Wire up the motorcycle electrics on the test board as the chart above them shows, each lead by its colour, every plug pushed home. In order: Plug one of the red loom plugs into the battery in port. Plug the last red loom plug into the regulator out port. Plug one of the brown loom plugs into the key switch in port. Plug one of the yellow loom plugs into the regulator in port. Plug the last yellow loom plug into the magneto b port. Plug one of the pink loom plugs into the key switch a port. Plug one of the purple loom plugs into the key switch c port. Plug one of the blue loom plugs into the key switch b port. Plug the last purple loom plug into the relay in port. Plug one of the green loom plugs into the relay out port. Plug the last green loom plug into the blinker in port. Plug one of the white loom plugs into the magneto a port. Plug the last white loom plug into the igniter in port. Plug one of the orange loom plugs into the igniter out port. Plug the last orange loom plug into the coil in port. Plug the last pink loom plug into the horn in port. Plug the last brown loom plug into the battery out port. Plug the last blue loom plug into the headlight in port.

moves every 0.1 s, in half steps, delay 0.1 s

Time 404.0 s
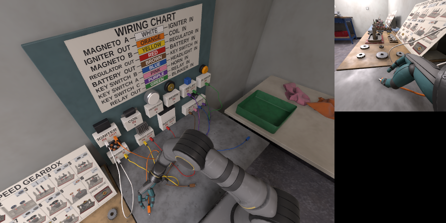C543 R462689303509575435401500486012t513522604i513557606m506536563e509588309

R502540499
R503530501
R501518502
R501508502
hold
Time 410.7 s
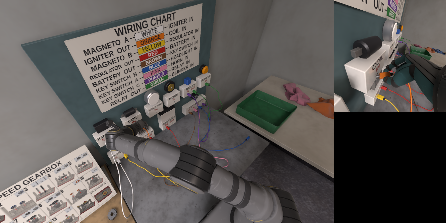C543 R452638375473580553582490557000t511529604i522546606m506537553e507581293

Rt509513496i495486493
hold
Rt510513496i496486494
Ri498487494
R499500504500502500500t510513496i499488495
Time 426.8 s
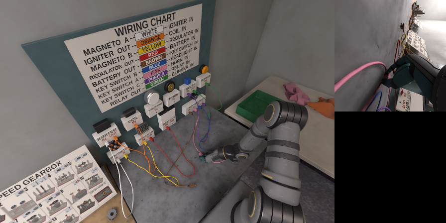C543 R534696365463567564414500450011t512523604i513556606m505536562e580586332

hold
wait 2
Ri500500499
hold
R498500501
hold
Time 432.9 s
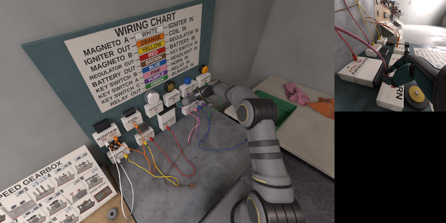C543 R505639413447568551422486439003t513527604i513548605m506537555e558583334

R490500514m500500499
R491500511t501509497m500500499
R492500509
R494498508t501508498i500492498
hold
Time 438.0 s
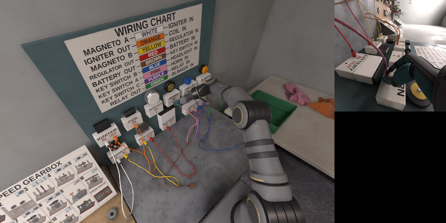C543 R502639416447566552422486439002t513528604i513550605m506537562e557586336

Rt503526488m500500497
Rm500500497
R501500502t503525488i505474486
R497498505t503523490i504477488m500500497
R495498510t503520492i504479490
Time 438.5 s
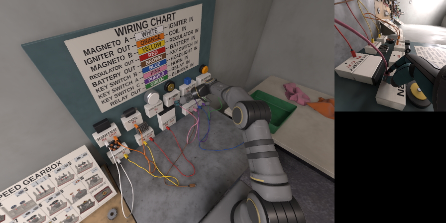C543 R502639416447566552422486439001t513529604i514548605m506537557e557587336

R494498513t502518492i503481491m500500498
R492500515t501517493i503482492m500500498
R492500515t501516494i503483493
R492502513t501517494i501482492m500501498
Rt500519492i500479490
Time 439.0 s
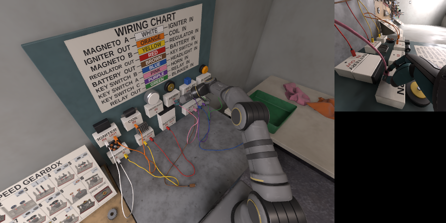C543 R502639417447567552422486439001t515529604i518549606m506537554e556588337

hold
Rt500519492i500478489
Rt501520492i501477489
Rt501520491
hold
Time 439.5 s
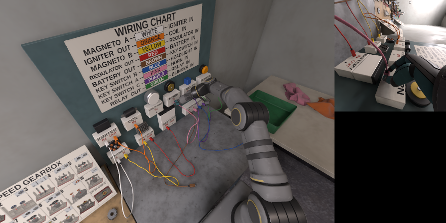C543 R501639417447567552422486439001t515530603i515549605m506538553e556589337

Rt501516494i502482492
R497502505t500505499i500493498
R503500497t500499500i500500499
R511492490t500498500i501501500
R520484479500500500500t500498500i501501500
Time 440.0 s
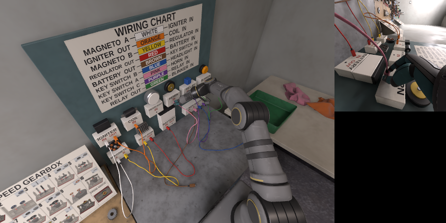C543 R502639417447567552422486439003t514529604i514551606m506538553e556588337

R535472459497496497500t500497500i500501500
R545466439491490492500t500495500i500504499m500500501
R546474411481478481500t499495500i499505499m500499505e515446461
R541490389472468473500t499496501i499504500m500498506
R531512376467460463500m500499506
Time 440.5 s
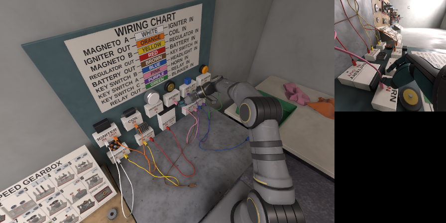C543 R509634406447572545425487435010t514524604i514556605m506537555e559579331

R518528376463456458500t499499501m500500505
R507538382463454451500i499500500
R503544389466452448500
R499546395470452447500m499500501
R498546398474452446500
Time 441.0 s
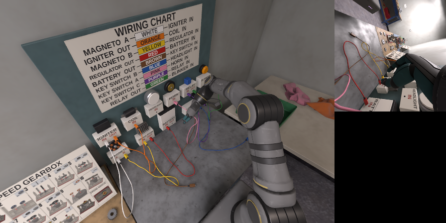C543 R512641381464592512444489418012t513522605i513557605m506536561e555574326

R496546400477452442500
R494546399481452441500m500500501
R494548399484452440500e422502475
R495548396489452441500e408502463
R494550392493452441500e399502449
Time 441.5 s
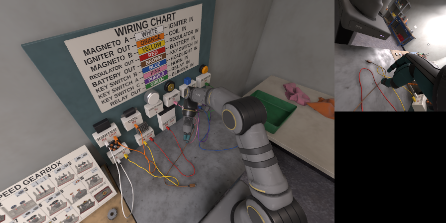C543 R512651360501600492470493405012t513522605i513557605m505536562e544574324

R495552388497452440500e395506438
R495560384501454441500e391512426
R496572379504454442500e386524416
R498588385508458447500e384542410
R500602397508462453500e386564411
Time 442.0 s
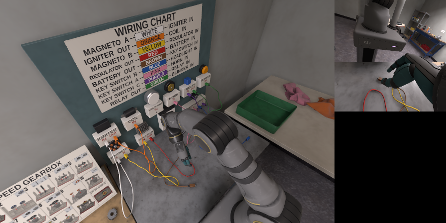C543 R512663337543590497500497400012t513522605i513557605m505536562e522575312

R501606426508474468500e405576428
R502600455e424580447
R502582480502494493500e447570467
R502562493e461558477
R502538499
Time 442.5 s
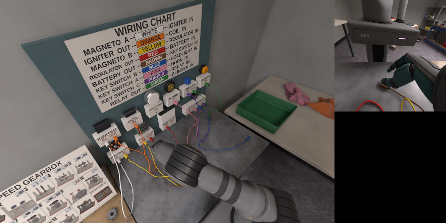C543 R512683325558581508514500401012t513522605i513557605m505536562e504589299

hold
hold
hold
hold
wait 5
R507516502502504499500t500503499i500498499e492516496
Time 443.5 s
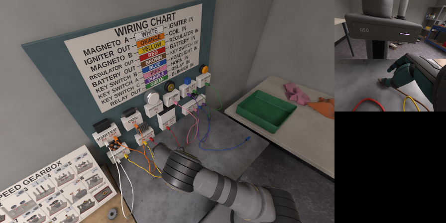C543 R513686325558581508514500401012t513522605i513557605m505536562e501594298

R511530501502506499500t500507498i501493498m500500499e486532496
R509536501502506499500t500502500i500498500m500501500e485534494
R504528501500504500500t500506499i500494499m500500499
R498518501t501511497i501490497m500500497
R496508501t500497501i500502501m500500501
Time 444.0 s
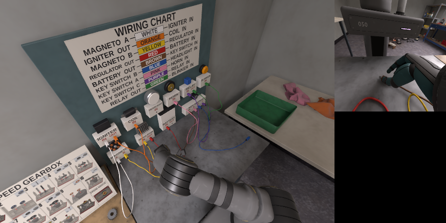C543 R514691325559581507511500401004t513527604i513552604m505536562e499598297

R494506500m500500501
R494506500
R496512501
R498518501
R501520502
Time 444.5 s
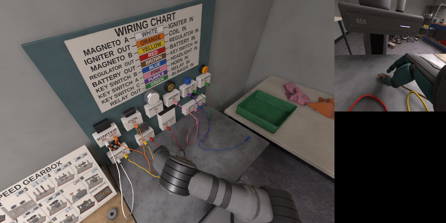C543 R513693325559581506511500401009t513524605i513555606m505536562e499600297

R502518499
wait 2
R501502502
hold
Rt498500499
hold
Rt499506500i500494500
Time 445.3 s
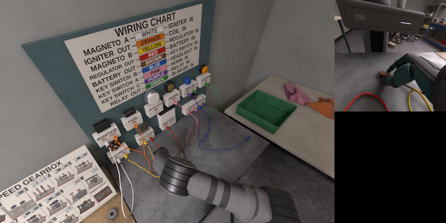C543 R512696325559581507511500401010t514524605i513555606m505536562e498602298

Rt499504500
Rt499504500i500494500
Ri500497499
R508500504t500511497i502488496m500500499
R518498504501498497500t502521492i504479490m500500497
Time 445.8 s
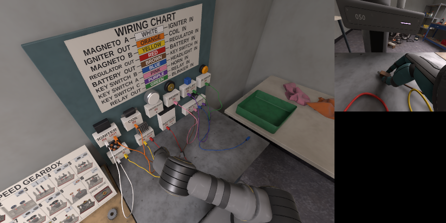C543 R512695325559581506511500401004t514527605i513550606m505536562e498602298

R532492508t502527488i504475487
R544488511501496496500t502523491i504479490m500500497
R556484515501496496500t501515495i503486495m500500497e497498491
R566484520499500496500t501511496i501490496e497502492
R574486526499504496500t501510497i501490497m500500497e502500506
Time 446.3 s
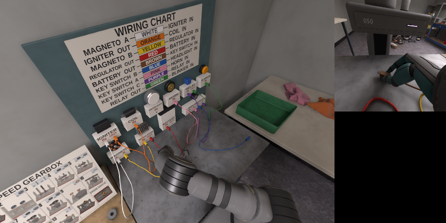C543 R520694327560579508513500401001t513529604i515549605m505537558e498601298

R580488532499510498500t501509497i500491497e508500525
R583490536499514498500m500500497e513500538
R583490536499518498500t501508498
R576484532500522500500i501491497m500500498
R563474524501526502500i501492497m500501498
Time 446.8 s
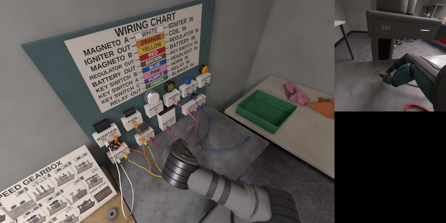C543 R536692333562579502504499400002t513528604i513549605m505537554e500601302

R545466515501528504500
R530462509501526504500
R518466504501520504500
Rt502509497
hold
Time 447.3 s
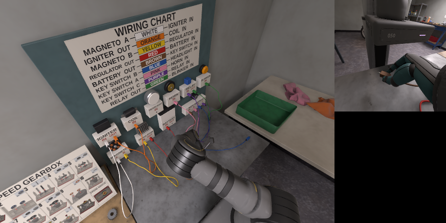C543 R543685335559580493487500401003t513528605i513549605m505538553e504598308

R503496501
Ri501491497
Rt501510497i502490497
hold
R501496502500502500500
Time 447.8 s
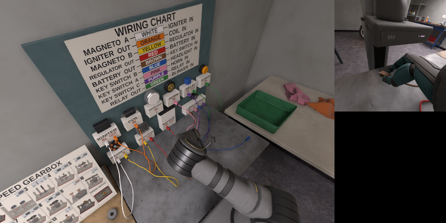C543 R544685335559580492486500401002t513528604i513549605m505538553e505597309

R507476502501512502500
R511456503501522504500
R511446503500538506500
R506448504498550507500
R488458508496560508500t501509497i501491497
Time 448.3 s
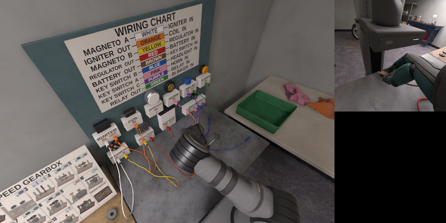C543 R545678335556582485473500404002t513528604i514549606m505538553e507593310

R470466510494568508500
R449474511494572506500i501490497
R434478511494574506500t502512496i502488495
R420482514492574507500t502514495i502486494
R415484516492574509500t502516495i502485494
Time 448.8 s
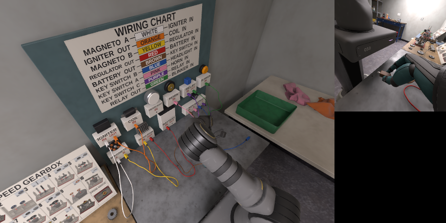C543 R536672336538583459432495427002t514528604i514549605m505538553e513590316

R414488520492574509500t502519493i502482493e530482520
R418490525492574509500t503523490i504479490e533478518
R430490530492574509500t503521491
R442490536495576510500t503519492i500480490
R456492540499574515500t504518493i502481492
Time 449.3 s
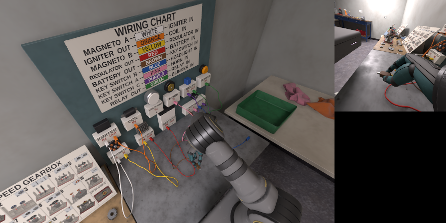C543 R519670340508581443405488470001t513530604i514549605m505538553e519587320

R465494541502574520500t504517493i503483492
R471496541504572524500t504516494i502483493
R473496540506572525500t503515494i499484493
R473496540506570525500t505515494i494484492
R473496539506570525500t507515494i496483492
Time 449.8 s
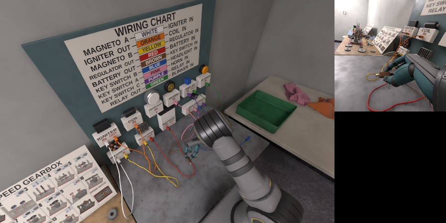C543 R511669348468580450405474518001t511530604i517549605m505538553e525583322

R473496539506570525500t507517494i502484494e515486499
R471498539506570525500t504519492i503483493e509488497
R469498540506570525500t503520492i502482492e505490496
R470494542508570525500t502519493e504490492
R472488549507572521500t501518493i503483492
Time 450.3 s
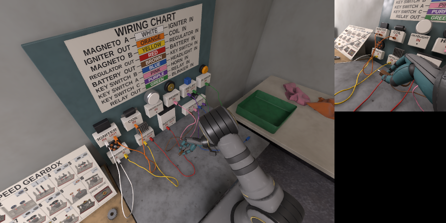C543 R504668357436573477430458558001t517529604i513549605m505538553e528580322

R476480556507574515500t500517493
R485472564503574509500
R495472567501574504500t499517493
R499480561496574501500t499519492i504480491
R502490550494574500500t499521491i504478490
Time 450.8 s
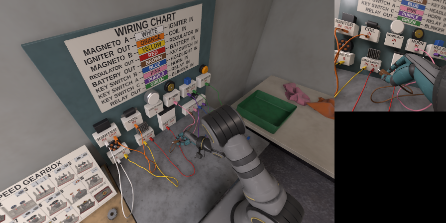C543 R500663370428568515470451582001t518530604i513549605m505538553e529575318

R500500538492572501500
R501506529492570501500
R499510523492568501500t498520491
R498512520494566500500
R498514520494564500500t498519492i503480491e461508466
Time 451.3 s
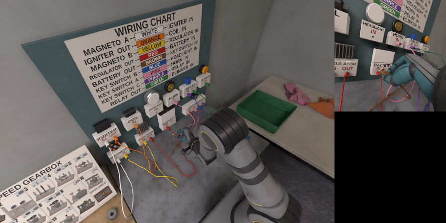C543 R501664379442569544513455588001t517530604i514549605m505538553e526571310

R496514520494562500500
R497516522492562501500
R496518527492560501500t500518493
R496520533490560501500t500517493i502480491
R497524543487558504500i502481492
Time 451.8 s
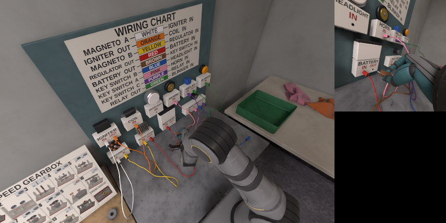C543 R502667384464571561550460577001t514530604i515549605m505538553e519574306

R501536567473550515500t502517493
R507548590464540525500
R500552601461528530500
R492548595469520527500
R480536578481512519500
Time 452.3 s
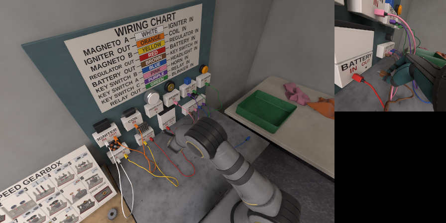C543 R502676399473579555575481563001t513530604i513549605m505538553e517581313

R476526561490506509500t502516494i503482492
R482514540
R490506520
Rt502511496i501487495
Rt501507498i499492497
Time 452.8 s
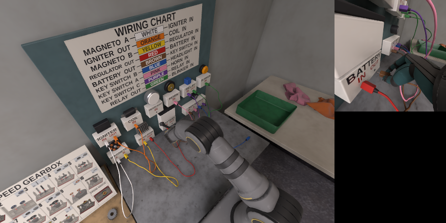C543 R499680408471581551578489561001t513529604i515549605m505538553e518588321

Rt502507498
Rt502509498i500491497
Rt502510497
Ri501490497
Ri502490497
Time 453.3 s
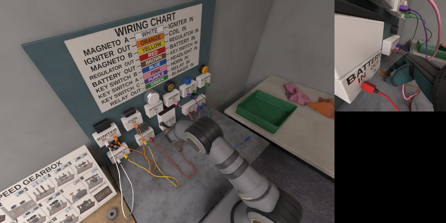C543 R499680408471581551578489561002t514529604i513549605m505538553e518588321

hold
R499498504t501509497
R498498507i501491497
R496498508t501508498
R496500508
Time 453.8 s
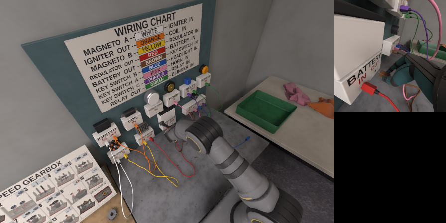C543 R498680409471581551578489561002t514529604i513549606m505538553e518589321

R494500508
R494500508
R492498509t500508497i501492497
hold
hold
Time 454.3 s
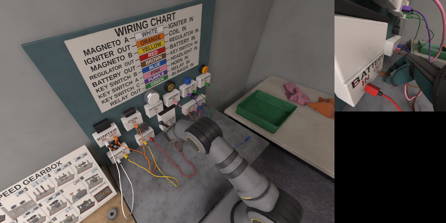C543 R497680411471581551578489561003t514528604i513549605m505538553e518590322

R497500503t501509497i501491497
Rt502514495i502486495
R499500503t503518493i504482492
Rt503521492i504479491
R499500503t504524489i505476488
R495500504t504525488i505475487
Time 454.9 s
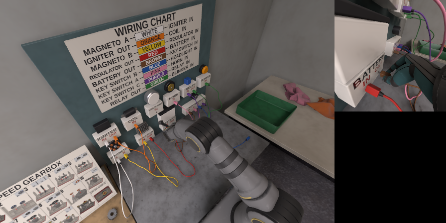C543 R497680411471581551578489561001t513529604i513549605m505538553e518590322

R490500508t504524489i505475488
R486500509t504523490i505476489
R482500510t503522490i504477489
R483500512t503520492i504478490
R482500515t504518493i504480491
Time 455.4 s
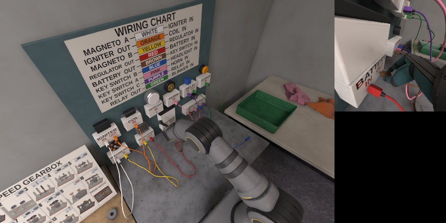C543 R496680411471581551579489561001t513530604i513550605m505538553e518591322

Rt504516494i503481492
R487500511t504515494i503482492
Rt504514495i503482493
Rt505514495
Rt506516494i504479491
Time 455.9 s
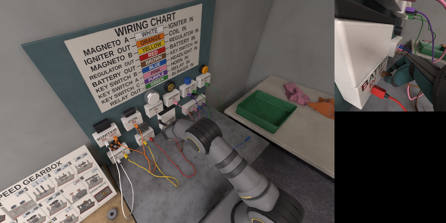C543 R495679413471581551579489561001t511531603i513550606m505538553e518592323

Rt506517494
hold
Ri504478490
R495500504t504509497i502488496
R499500498t500500499i499500500
R508494491t500499500i500501500
R515484480t500498500i500501500
R522466465t500498500i500501499
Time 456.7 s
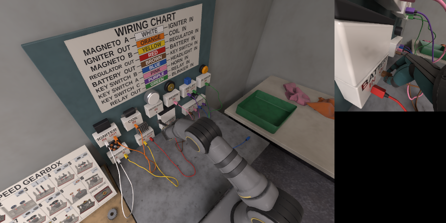C543 R495679412471581551578489561003t511529603i513553606m505538553e518591323

R527448449t500497500i500502499
R525430429t501495500i500505499m500499504
R520418407498502501500t502495501i500504500
R526414388499510503500m500499507
R545418376500520506500t501497501
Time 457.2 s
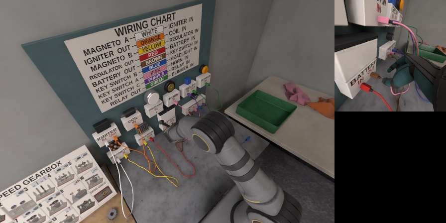C543 R499667399470580552578490561010t512524604i513557605m505537556e522578315

R568434374503534508500m500500505
R587456381503546508500m500500502
R603478398503558508500m500500502
R620494422502568506500
R635504451502576506500
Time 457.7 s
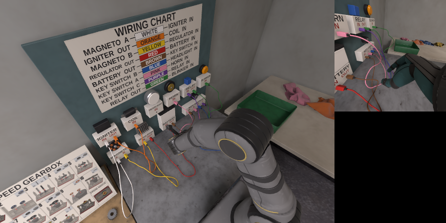C543 R514656376480578560592494538012t512522605i513557605m505536561e532563300

R645508473502578506500
R651510492504578505500
R656514505503578503500
R656520520503574501500
R658524532503572501500
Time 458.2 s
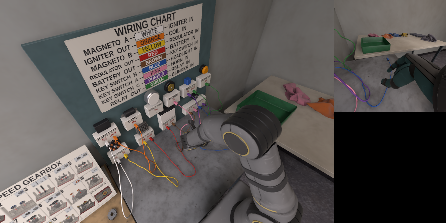C543 R544658372511576564599498486012t512522605i513557605m505536562e536562302

R655528543503570503500
R655532548503568503500
R654538552503562501500e512558589
R654542552503554501500e521564590
R650550552500544500500
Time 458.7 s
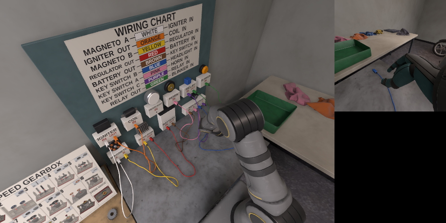C543 R576665380538576553582500443012t512522605i513557605m505536562e537570317

R642558552500538500500
R620570545500530500500
R590580536500524500500
R558580523503516501500
R530572513
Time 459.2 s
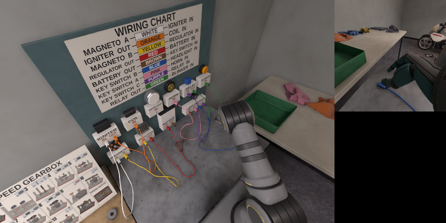C543 R602678388550576542565499424012t512522605i513557605m505536562e545586334

R513552506
R503528503500500500500
R501512502
hold
R500500500500500500500
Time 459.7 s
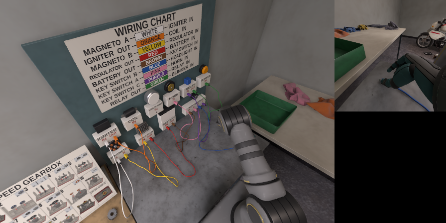C543 R605686390551576541563500423012t512522605i513557605m505536562e547595339

hold
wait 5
R499516498500504500500
R499534498500506500500
R499546498500508500500
R500546500
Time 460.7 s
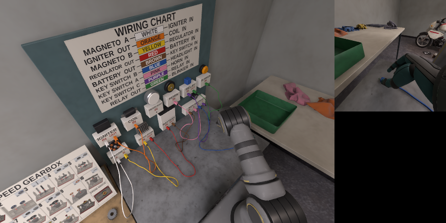C543 R605689389552576540562500421012t512522605i513557605m505536562e548597340

R500538500
R500530500
R500518500
hold
hold
